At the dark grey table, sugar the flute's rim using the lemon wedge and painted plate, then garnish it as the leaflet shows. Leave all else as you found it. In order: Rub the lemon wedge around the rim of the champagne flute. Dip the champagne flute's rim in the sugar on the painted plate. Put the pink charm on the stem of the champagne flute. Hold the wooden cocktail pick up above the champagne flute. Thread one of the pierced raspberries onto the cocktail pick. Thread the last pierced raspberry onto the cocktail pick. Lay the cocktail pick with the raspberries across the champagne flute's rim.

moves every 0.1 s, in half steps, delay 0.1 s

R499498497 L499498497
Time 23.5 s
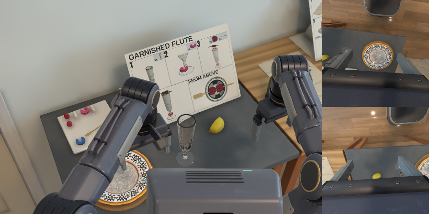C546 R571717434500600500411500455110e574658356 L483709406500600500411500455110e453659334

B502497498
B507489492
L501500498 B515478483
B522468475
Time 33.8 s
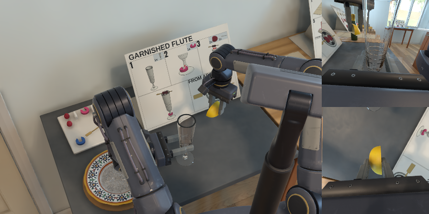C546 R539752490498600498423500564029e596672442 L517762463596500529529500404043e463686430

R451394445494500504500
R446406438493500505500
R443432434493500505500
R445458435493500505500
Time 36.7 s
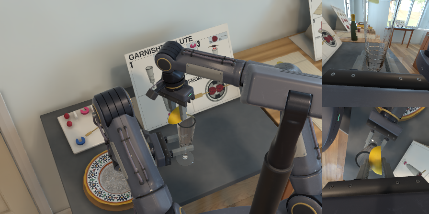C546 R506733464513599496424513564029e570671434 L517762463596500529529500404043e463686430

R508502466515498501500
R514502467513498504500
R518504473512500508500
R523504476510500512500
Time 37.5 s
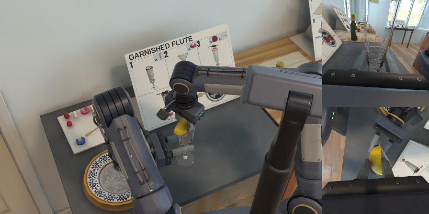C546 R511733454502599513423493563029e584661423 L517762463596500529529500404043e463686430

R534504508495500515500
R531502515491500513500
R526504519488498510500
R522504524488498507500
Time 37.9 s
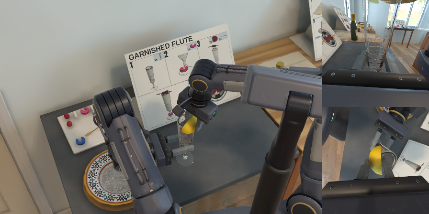C546 R517733456491599510424486563029e594660421 L517762463596500529529500404043e463686430

R514504527487500505500
R506502529485500504500
R499502529485498499500
R495504529484498497500
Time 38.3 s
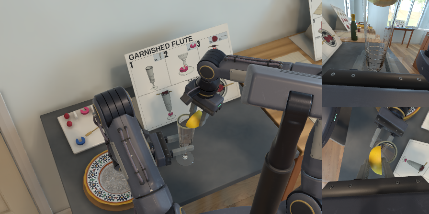C546 R520733461486599500424490564029e596661425 L517762463596500530530499404043e463686430

R488504525486498493500
R482504523489500490500
R476502517493500488500
R474502512494498486500
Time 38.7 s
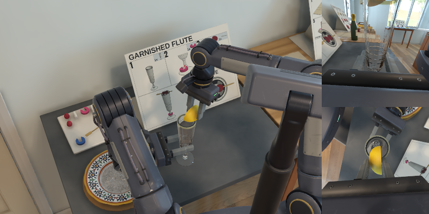C546 R518733467491599489423500564029e590665432 L517762463596500530530499404043e463686430

R471504506496498485500
R471504499499498484500
R476504495502498487500
R487504496501500494500
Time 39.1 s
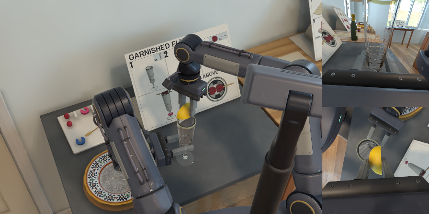C546 R512733469502599486423510563029e578670437 L517762463596500530530500404043e463686430

R497504496
hold
hold
R501494498
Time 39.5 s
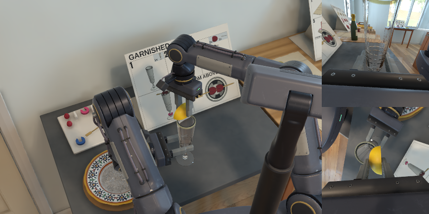C546 R511733469505599487424512563029e576671437 L517762463596500530530499404043e463686430

R503486499
R515476510
R533470523502500501500
R559476544504500502500
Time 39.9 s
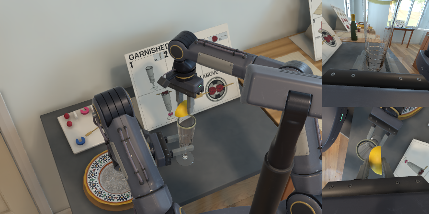C546 R513730470505599487423512563029e576670437 L517762463596500529529500404043e463686430

R579492561505500503500
R593516570506500501500
R593540570508500502500
R581566566508500502500
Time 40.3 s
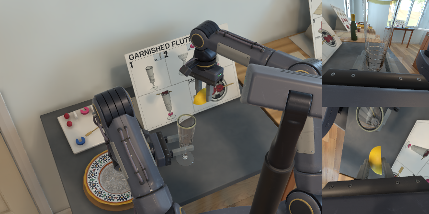C546 R529731484503599491423509564029e585669437 L517762463596500529529500404043e463686430

R566586557508500502500
R550608543508500502500
R537616529507500504500e519522529
R523618516507500504500e511526532
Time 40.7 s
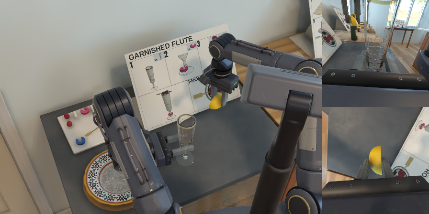C546 R542751495502600496423504564029e593671441 L517762463596500529529500404043e463686430

R514616507
R505606498504500502500
R504586497504500502500
R504564497
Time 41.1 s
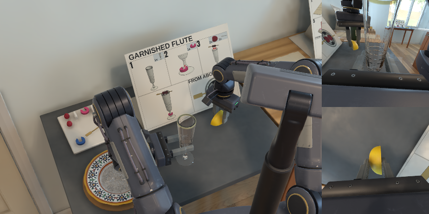C546 R545775497500600499423501564029e593677448 L517762463596500529529500404043e463686430

R501538498
R500518500
R498508499
hold
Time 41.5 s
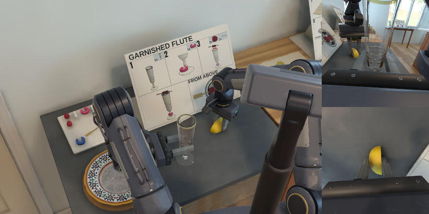C546 R545783497500600500423500564029e591680451 L517762463596500529529500404043e463686430

R501500498
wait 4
R499498497
hold
hold
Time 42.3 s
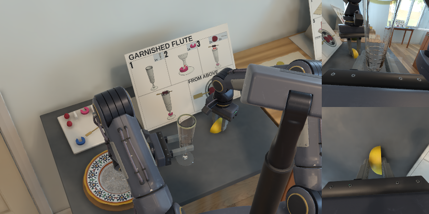C546 R545783497500600500423500564029e591680451 L517762463596500529529500404043e463686430

hold
R499500497500500500527 L501490498
R499498497 L501482498502500501500
R501488498 L499466497504500500500
R502476496 L495458496508500502500
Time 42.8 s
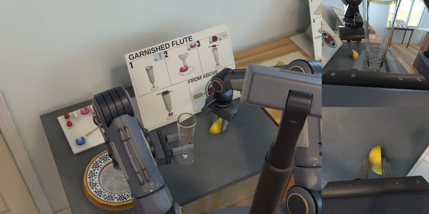C546 R545783497500600499423501564037e591680451 L517760463596500529529500404043e463684428

R498458495501502503500 L488456492520500505500
R497440492499504506500 L479462488533500510500
R497418488497512516500 L468474484547498514500
R496400480494522526500 L461484483557496519500
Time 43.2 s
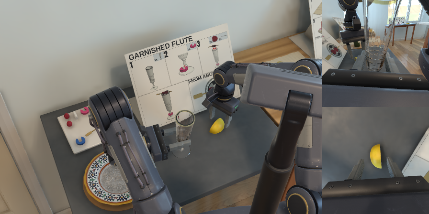C546 R544773496497600499425498566056e593677448 L513752461595500530529519406043e462678421

R496386471490532538500 L460490482561498521500
R497376465486540547495 L457492483565498521500e484496483
R496372462482542551500 L457492483565498521500
R495366460475542555500 L455492482567498522500
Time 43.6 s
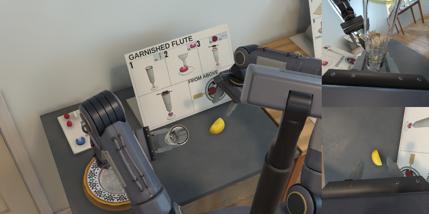C546 R543748490467594496446485583055e607668435 L504750458595500532525563427043e458676416

R495364460471540555495 L457492483565498523500
R495366460467538553500 L457492483565496523500
R495376464467532549495 L457490483565496523500
R494394471471526541500 L457490483565498523500
